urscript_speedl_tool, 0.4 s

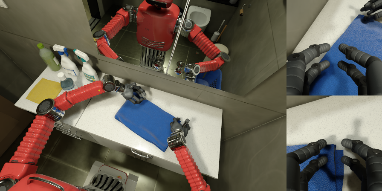R 277 873 297, 34 70 62, 83 8 -55, 26, tips 18 -21 147, 18 21 146, -18 21 147, -18 -21 147. L 34 806 440, 79 61 -1, -1 0 -100, 14, tips 18 15 146, 18 -15 147, -18 -16 147, -18 15 147. Camera 922, 4 87 49, 100 -5 0

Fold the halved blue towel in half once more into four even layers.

speedl(in_tool([0.000, 0.002, -0.005, 0.01, -0.01, 0.01]), a=5) # right
rq_move(165) # right
set_thumb([0.000, -0.019, 0.000]) # right
set_index([0.000, 0.020, 0.000]) # right
set_middle([0.000, 0.022, 0.000]) # right
set_ring([0.000, -0.021, 0.000]) # right
speedl(in_tool([0.000, 0.000, 0.000, 0.00, 0.00, 0.00]), a=5) # left
rq_move(227) # left
set_thumb([0.000, 0.000, 0.000]) # left
set_index([0.000, 0.000, 0.000]) # left
set_middle([0.000, 0.000, 0.000]) # left
set_ring([0.000, 0.000, 0.000]) # left
